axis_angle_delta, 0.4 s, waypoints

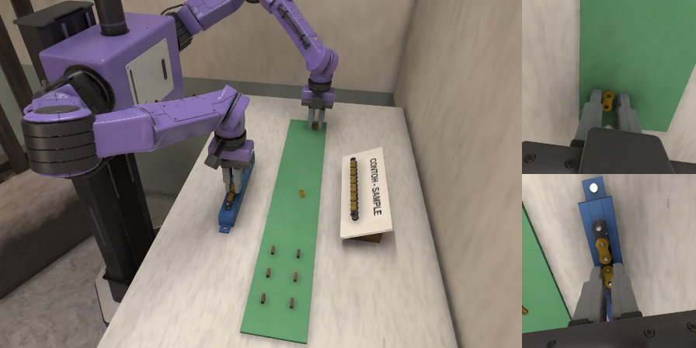R 398 -154 58, 0 0 -100, -100 -10 0, 12. L 531 249 19, 0 0 -100, -100 -3 0, 19. Base. Camera 656 -802 643, -22 75 -62, 96 28 0

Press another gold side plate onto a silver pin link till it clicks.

right position: 0.0 0.0 0.0; gripper: 2.2
left position: 0.0 0.0 0.1; gripper: 0.9
